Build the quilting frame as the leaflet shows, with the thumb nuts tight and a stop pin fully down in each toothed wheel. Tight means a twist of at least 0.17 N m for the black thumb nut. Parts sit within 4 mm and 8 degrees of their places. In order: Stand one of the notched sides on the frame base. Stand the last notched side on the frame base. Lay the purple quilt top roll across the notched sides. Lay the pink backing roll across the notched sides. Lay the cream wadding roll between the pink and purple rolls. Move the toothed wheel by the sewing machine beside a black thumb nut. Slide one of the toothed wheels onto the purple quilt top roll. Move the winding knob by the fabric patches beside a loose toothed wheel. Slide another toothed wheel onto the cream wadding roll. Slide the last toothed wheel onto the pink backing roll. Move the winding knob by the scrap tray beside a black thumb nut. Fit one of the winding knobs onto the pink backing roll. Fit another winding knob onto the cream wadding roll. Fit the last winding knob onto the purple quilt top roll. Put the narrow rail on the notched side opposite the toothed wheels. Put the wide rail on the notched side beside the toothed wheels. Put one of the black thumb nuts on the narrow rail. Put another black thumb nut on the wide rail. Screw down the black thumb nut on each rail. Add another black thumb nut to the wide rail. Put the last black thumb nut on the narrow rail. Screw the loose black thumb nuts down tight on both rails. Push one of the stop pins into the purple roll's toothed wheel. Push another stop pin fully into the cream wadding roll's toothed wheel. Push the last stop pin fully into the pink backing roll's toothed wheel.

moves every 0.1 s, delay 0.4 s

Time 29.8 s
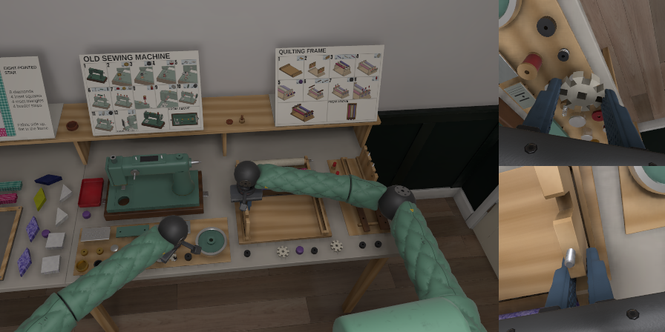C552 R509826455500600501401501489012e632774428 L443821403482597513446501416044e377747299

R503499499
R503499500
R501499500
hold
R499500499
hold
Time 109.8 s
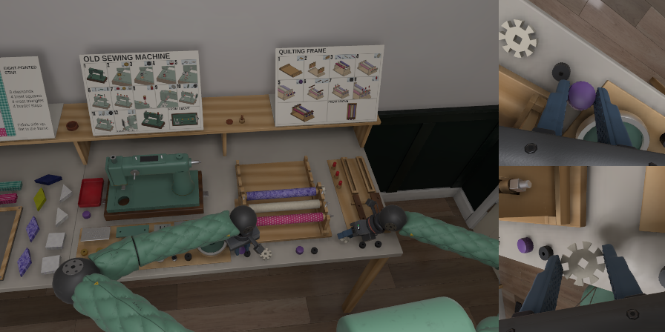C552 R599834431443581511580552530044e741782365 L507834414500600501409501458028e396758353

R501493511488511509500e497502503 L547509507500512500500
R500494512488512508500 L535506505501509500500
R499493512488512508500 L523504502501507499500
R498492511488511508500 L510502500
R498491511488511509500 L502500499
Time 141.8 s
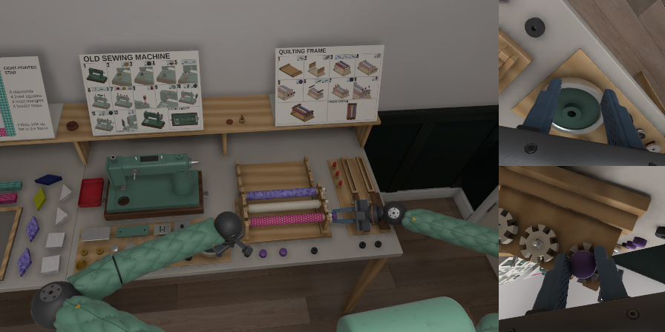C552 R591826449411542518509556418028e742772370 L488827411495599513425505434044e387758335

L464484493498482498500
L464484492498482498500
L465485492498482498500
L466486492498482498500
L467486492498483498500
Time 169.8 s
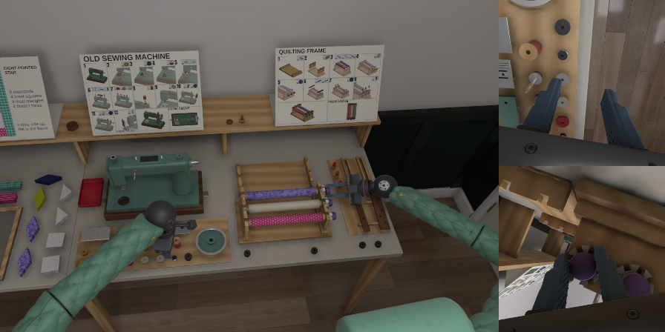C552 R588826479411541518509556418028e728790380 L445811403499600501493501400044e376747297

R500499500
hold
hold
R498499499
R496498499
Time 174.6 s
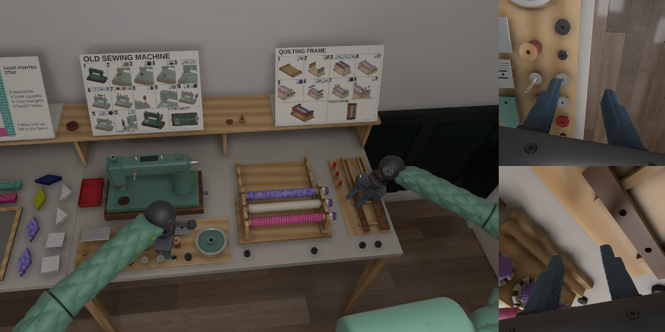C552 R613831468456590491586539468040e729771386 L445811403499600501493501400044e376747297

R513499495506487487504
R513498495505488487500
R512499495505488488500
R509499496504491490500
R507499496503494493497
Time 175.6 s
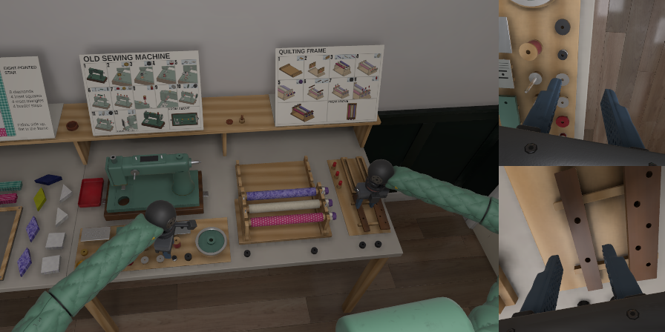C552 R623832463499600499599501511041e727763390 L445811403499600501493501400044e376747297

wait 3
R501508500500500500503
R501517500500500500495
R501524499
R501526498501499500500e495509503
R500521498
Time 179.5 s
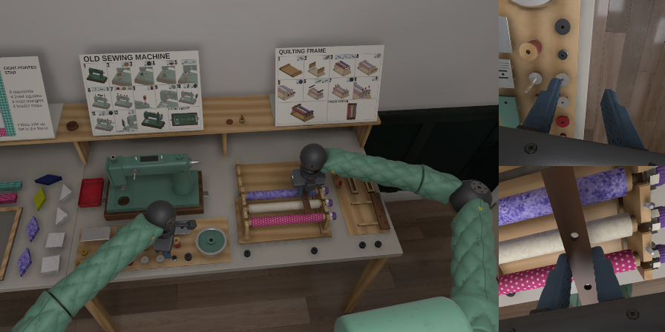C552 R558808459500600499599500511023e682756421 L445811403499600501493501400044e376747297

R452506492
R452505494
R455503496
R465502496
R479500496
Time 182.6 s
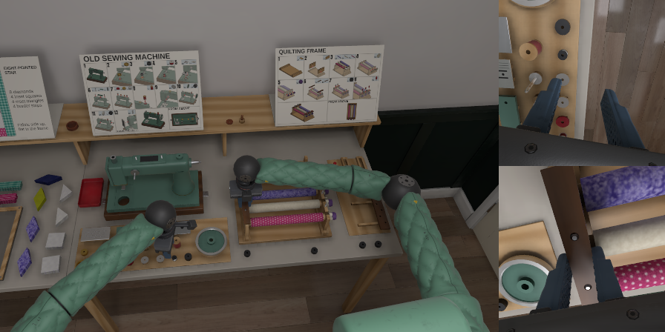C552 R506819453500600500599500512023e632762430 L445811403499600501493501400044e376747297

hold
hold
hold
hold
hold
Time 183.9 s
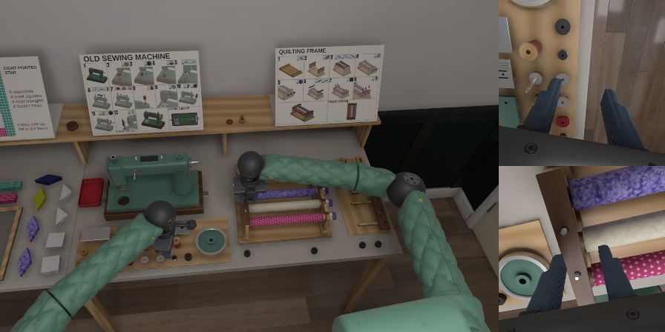C552 R511812454500600500599500512036e635760431 L445811403499600501493501400044e376747297

R552494503
R554497505499501500500
R554501505
R555503505500501500505e542500485
R555505504
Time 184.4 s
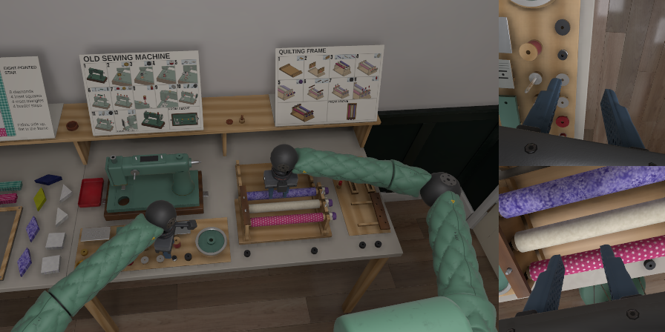C552 R538804455500600500599500511040e660756428 L445811403499600501493501400044e376747297

R554507503500501499508
R554511503
R553513503
R554514505
R553514506500501500505
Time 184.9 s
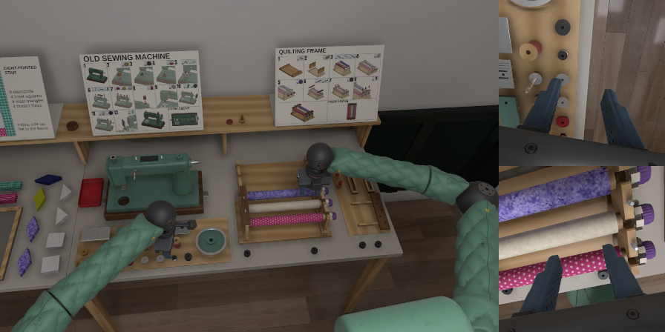C552 R567806458499600500600501509048e686756420 L445811403499600501493501400044e376747297

R555515504e534502476
R556517503
R555517503
R553517502500501500500
R552517502
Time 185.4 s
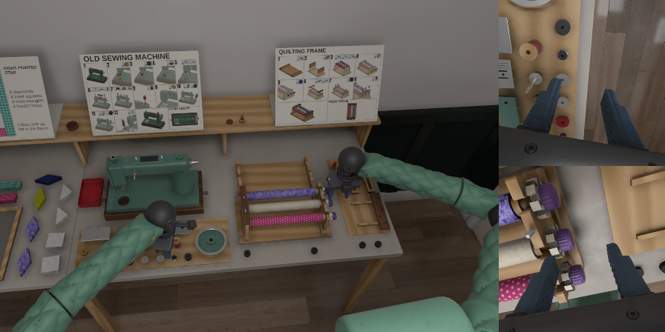C552 R596814461500600500600500508053e708758407 L445811403499600501493501400044e376747297

R551517503500501500505
R547517504
R544518504e516500482
R534514503500500500497e510500488
R524508502
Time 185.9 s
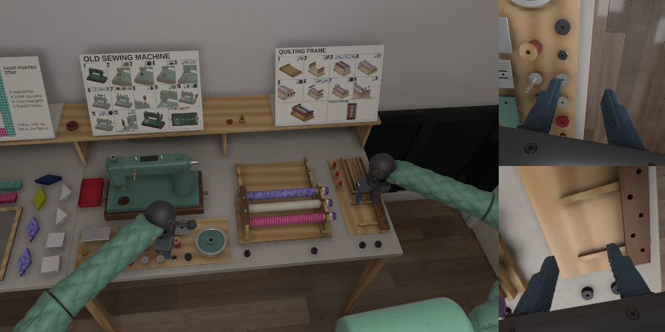C552 R625824463500600499600500507053e727760391 L445811403499600501493501400044e376747297

R511504500
R504500500500500500507
hold
hold
hold
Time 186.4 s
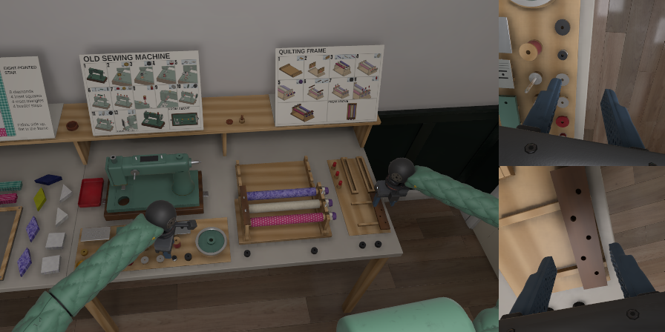C552 R643832465500600499600500506058e736760381 L445811403499600501493501400044e376747297

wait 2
R500508500
R500518501501500500495
R500525501
R501526500
R500521499
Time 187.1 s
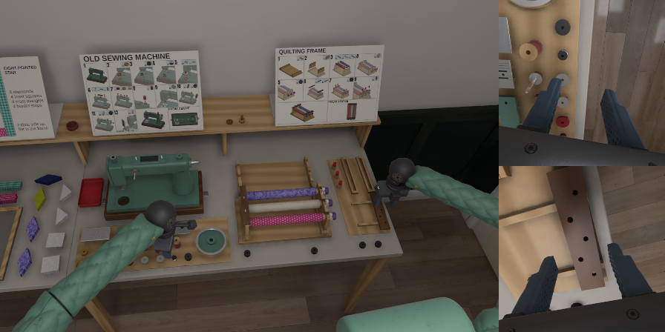C552 R643832465500600499600500506055e736760381 L445811403499600501493501400044e376747297

R500514499
R500506500
R501502499
hold
hold
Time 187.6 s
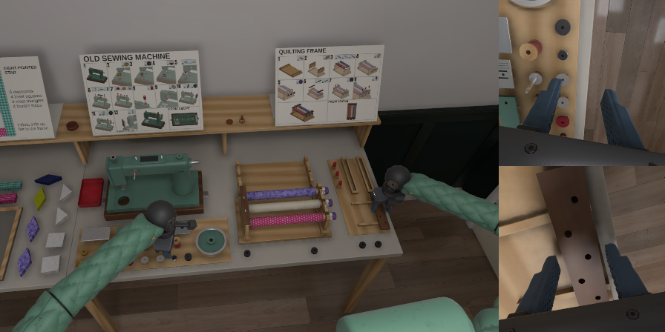C552 R643844466500600500600500506050e735765381 L445811403499600501493501400044e376747297

R500499500500500500460
R500499500500500500460
R500499499500500500460
R501499499500500500463
hold
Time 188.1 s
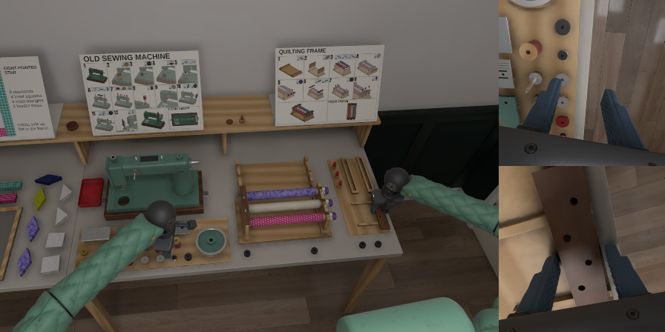C552 R643846466500600500600500506050e735766381 L445811403499600501493501400044e376747297

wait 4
R498488498 L501499499500479500500
R492478497 L501499499500459500500
R480471495e491491513 L500499500500450500500
R467470493500499500500 L500499500500450500500
R459471494 L500499499500451500500
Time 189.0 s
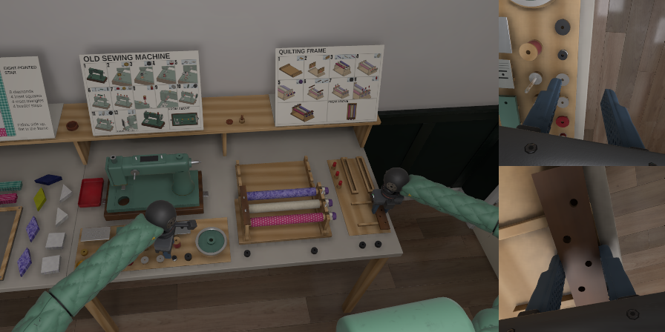C552 R643846466500600500600500507037e735766381 L445811403499600501493501400044e376747297

R456473496500499500500 L501500499500454500500
R454474499500499500500 L508503501500467500500
R454475500499499500500 L516507503500483500500
R453477499499498500500 L526512504500487501500e504505528
R451477497 L535516505500484501500
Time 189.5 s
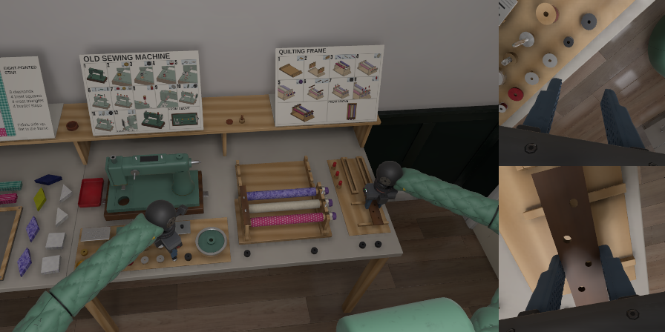C552 R630833463500600500600500507037e730762387 L445811404498600500570501429044e376748297

R453478496500499501500e467495527 L539516506500482500500
R457480495500499501500 L541516506500482500500
R467484494 L542515507501482500500
R478489495 L543514508501482500500
R491495497 L542513508500482500500
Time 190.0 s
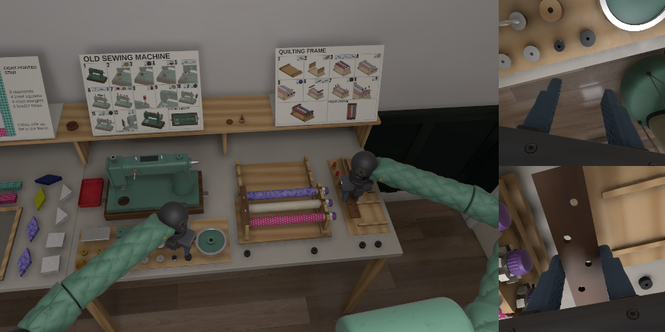C552 R604820463500600499600500510037e715760402 L456817406498600499594501466044e378750307

L541513507500482500500e516512542
R501499499 L540512506500482500500
L540511507500481500500
L539511507500482500500
L541512508501482500500
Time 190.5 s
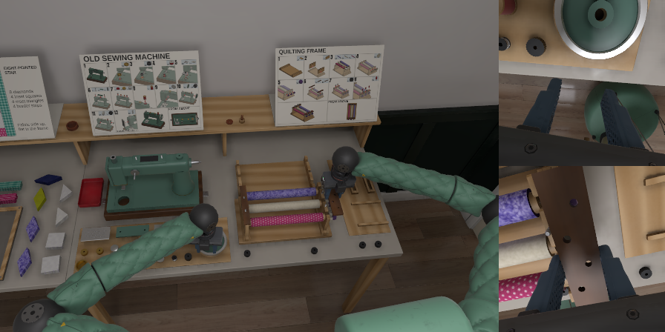C552 R588813461500600499599500510037e704758410 L477826411499600498600501499044e383757327

L539512508501482500500
L537512507500483500500
L528510505500488500500
L520508504501492500500e515509519
L510503501501496500500
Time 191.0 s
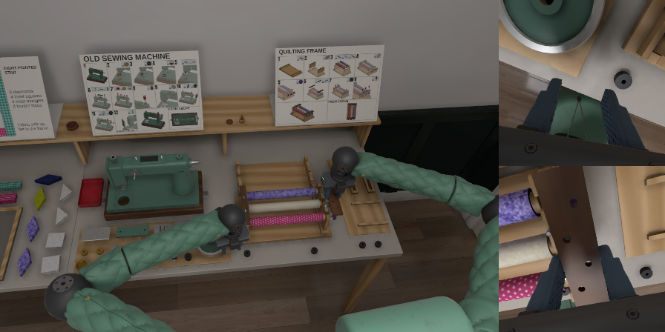C552 R588814461500600499599500511037e704758410 L498833416499600498594502533044e393765346

hold
L501499499
hold
hold
hold
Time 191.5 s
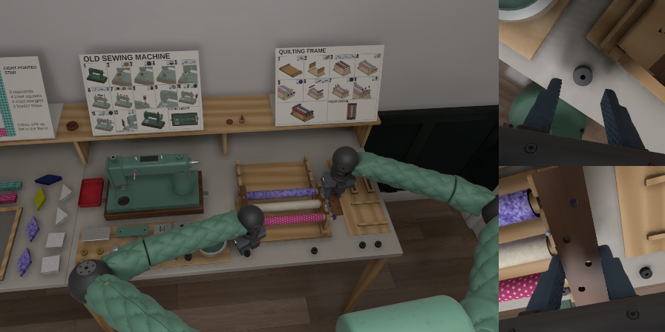C552 R588813461500600499599501511037e704758410 L511838419499600498586501552044e401770358

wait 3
L499499499
hold
hold
L501498499
R500499499 L501499499500500500497
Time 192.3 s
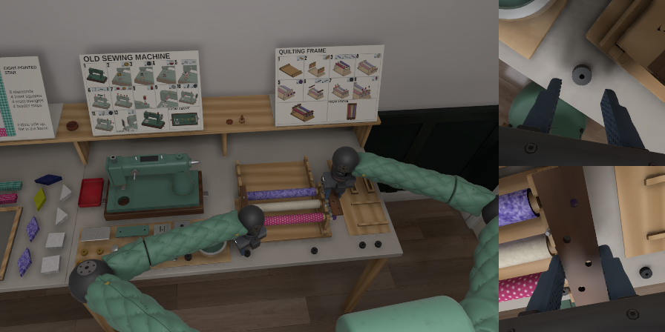C552 R588814461500600499599501510037e704758410 L511838419500600498586501551044e401770358

R494501500501499500500 L500504500
R488503501 L498510500500499499494
R488504501 L498514501
R491504500 L498515502
R496503499 L500513500
R500502498501500500500 L502510498
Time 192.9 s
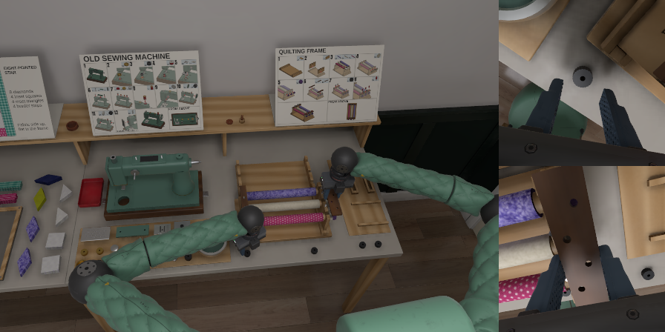C552 R586814461500600500599500511037e704758410 L511840419500600498586501552038e401771357

R502501499 L502506498
R501501499 L501503499500500500477
R500500499
R499500498
R500501499
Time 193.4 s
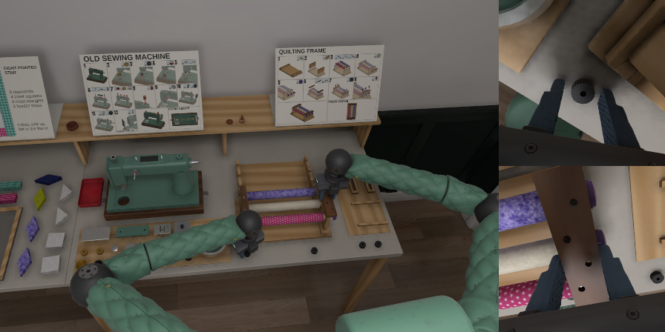C552 R583817461500600501599500511037e700760412 L510847420501600498585501552038e401774356

R501501499
hold
hold
hold
R500501499
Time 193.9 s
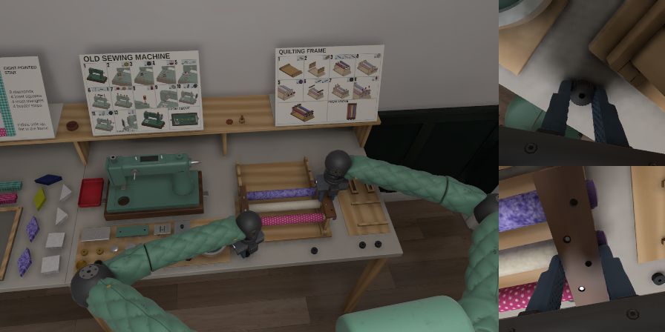C552 R583818461500600501599500511037e700761412 L510848420501600498585501552024e402775356

R501504499
R501505500
R501503500500500500514
R501501499500500500513
hold
hold
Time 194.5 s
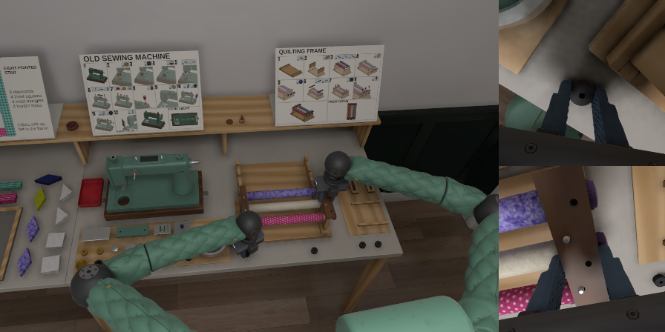C552 R583820461500600501599500511037e700761412 L510848420501600498585501552024e402775356

hold
hold
R501489498500499500500 L502489499
R503479496500497500500 L504478500500499500500
R510474490500492500500 L509467501500497500500e506487513
R518475485500486500500 L515459503500495501500
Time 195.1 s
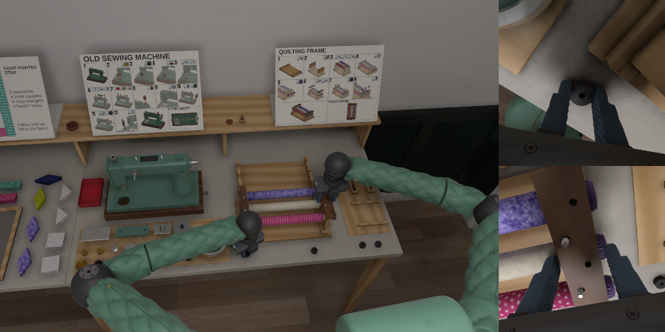C552 R583821462500600501599500511050e700762412 L510848420501600498585501552024e402775356

R522482482500483500500 L518454507500494501500
R525489482499482500503 L518452510500493500500
R525498481499481500500e520496486 L516453516500491500500
R524505480500481500494 L510457522500489500500
R525512479500481500500 L502462532500488500500
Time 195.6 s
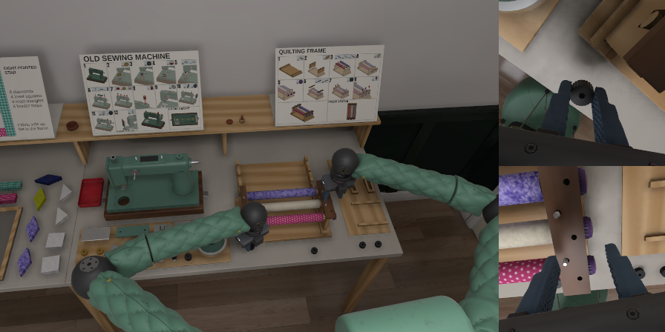C552 R588810457500600501597500526050e705757410 L514833421500600498582501557024e403770360

R525517479499482500500 L494472539500488500500e512489516
R524522477499482500500 L488482544500487500500e511491514
R523526476500482500497 L484491544500486500500
R522529476500482500500 L482501541501486500500
R521531476500481500500 L482507538501487500500
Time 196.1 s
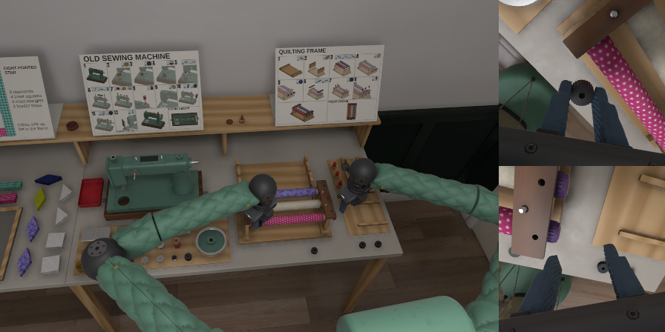C552 R602813447500600500582500558047e718756400 L519811434501600498570501571024e409762370

R518531475500482500500 L486508529501490500500
R516528476500484500500 L492506518501492500500
R513521481500487500500 L496503508
R509512487500491499500
R504505493 L499499499
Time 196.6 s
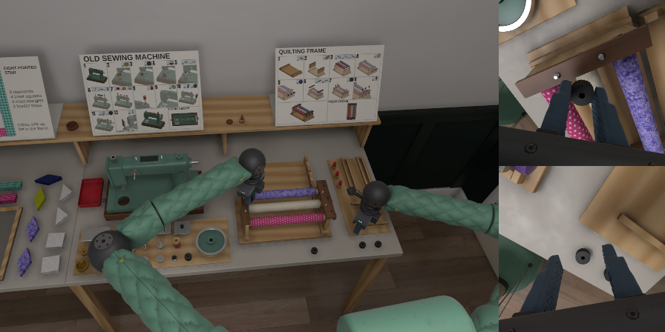C552 R614828434500600500557500582044e730760388 L511810456502600498551501586024e412760375

R500500497500499500500
hold
L500499499
hold
hold
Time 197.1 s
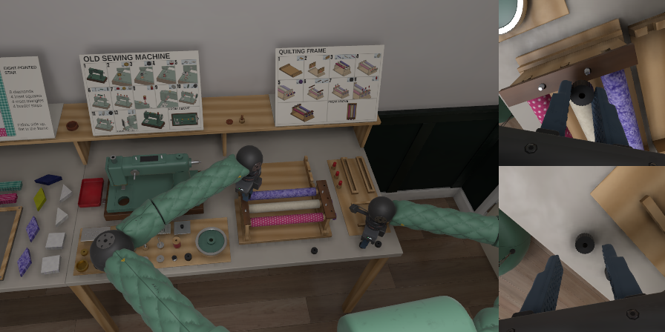C552 R620837427500600500542500591044e735763381 L509812459501600499546500589024e413761375

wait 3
R499499500
hold
R499498499
hold
hold
R501505499500500500497 L495500502
R502512499500500500494 L490502505
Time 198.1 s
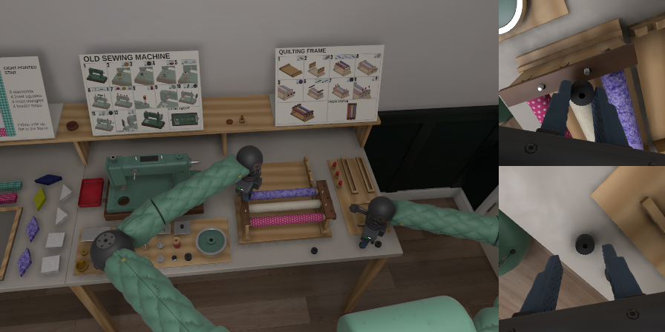C552 R619837427500600500542500591044e735763382 L509812460502600499546500589024e414761376

R502517500e495506504 L491504505
R501517501 L494505503
R501515501 L497504501
R501512499
R500506499 L500500499
R500502499500500500477 L499500500
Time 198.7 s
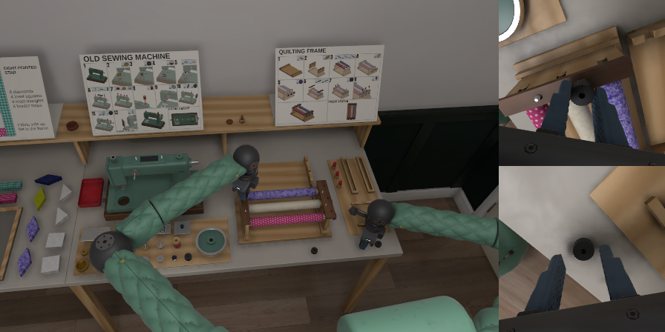C552 R620843428500600500542500591038e735765381 L506813461502600499546500589024e413761375

L498500499
hold
R499498499 L499500498
L500500498
L500501499
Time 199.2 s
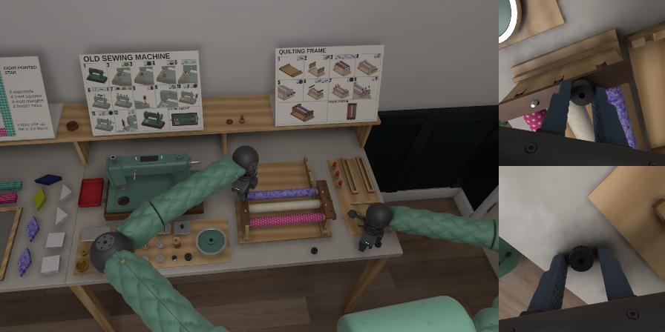C552 R621848428500600499542501591024e735767381 L506815462502600499546500589024e413762375

L499501500
hold
L499499499
hold
hold
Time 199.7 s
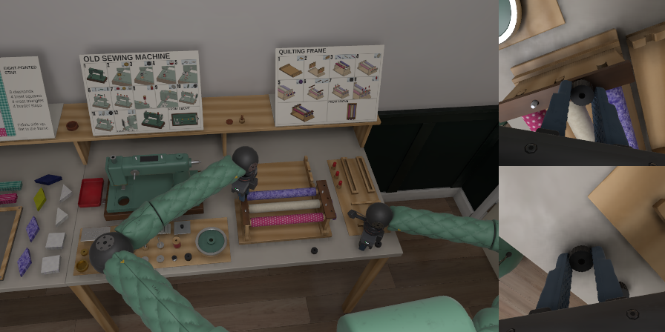C552 R621848428500600499542501591023e735767381 L506816462502600499546500589024e413762375

R498489501500499500500
R496479503500498500500
R489471509500494500500
R482468516500489500500
R478466523500487500500e477490527
R477467527500487500500e476488528
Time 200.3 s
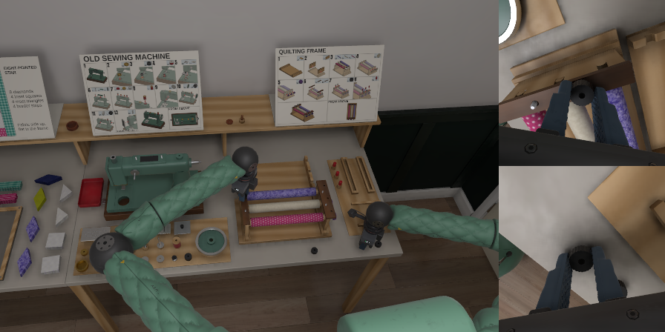C552 R620845428500600499541501591023e735766381 L506816462502600499546500589024e413763374

R477467529500487500500
R478467528500487500500
R478468528501487500500
R475468531501487500500
R472472534500487500500
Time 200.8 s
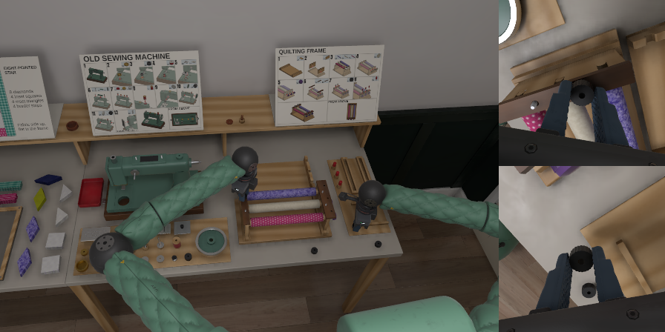C552 R612830438500600499524501597023e727760391 L506816462502600499546500589024e413763374

R471477535500486500500
R469483533501486500500e461492528
R470489529501487500500
R478496519501490500500
R486501511501493500500
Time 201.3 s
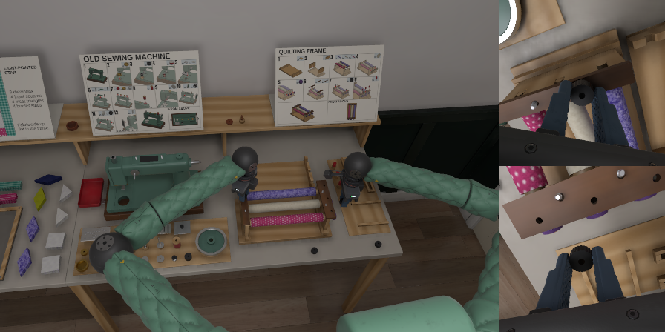C552 R597813457500600499497501600023e713755404 L506816462502600499546500589024e413763374

R494501504
R498500500
R500499499
hold
hold
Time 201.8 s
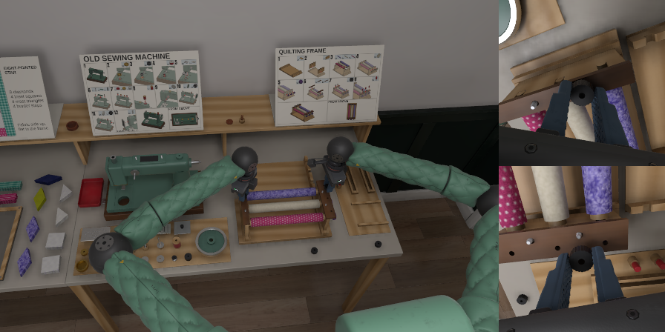C552 R585810469501600500478501598023e699752414 L506816462502600499546500589024e413763374

hold
hold
R501499499
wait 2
R501498499
hold
R500499498
R495501497
R491503495
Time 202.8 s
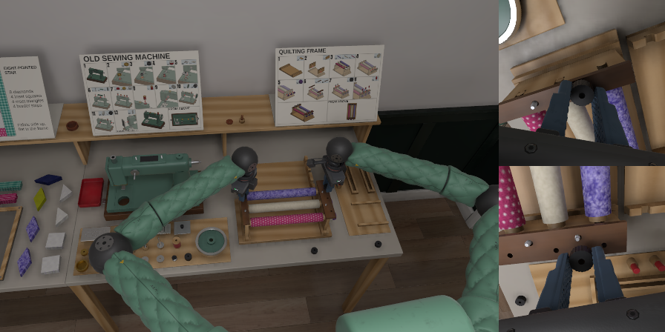C552 R585811469500600500478500598023e698752414 L506816462502600499546500589024e413763374

R491505496
R495506497
R499504498499500500500
R501502499
R500501499
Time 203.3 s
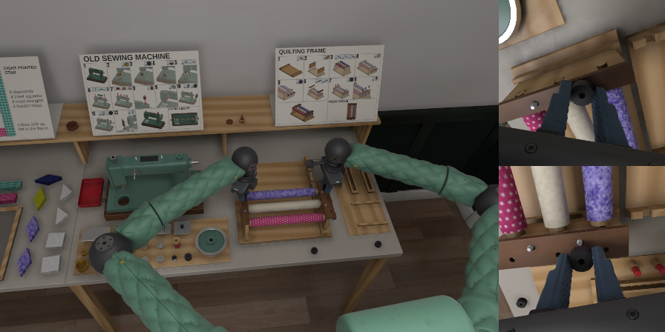C552 R583811468500600500478500598023e697753415 L506816462502600499546500589024e413763374

R499500499
R499500499
R499500498
R500500498
R501501498
